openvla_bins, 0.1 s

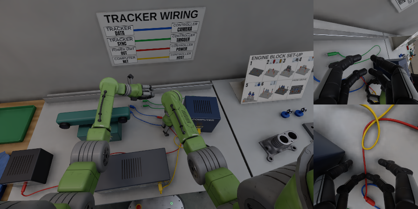R 82 138 877, 6 64 77, -83 46 -32, 59, tips 18 -38 147, 18 38 147, -18 6 144, -18 -8 144. L -40 -60 859, 68 6 73, 72 -23 -65, 20, tips 18 18 146, 18 -18 147, -18 -3 144, -18 15 146. Base. Head -6 55. Camera 1663, 0 -57 -82

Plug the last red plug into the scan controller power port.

126 129 123 128 131 132 121 128 128 128 128 128 128 128 128 128 128 128 128 128 128 128 128 128 128 40 128 128 128 128 128 128 128 128 128 128 128 128 128 128 128 128 128
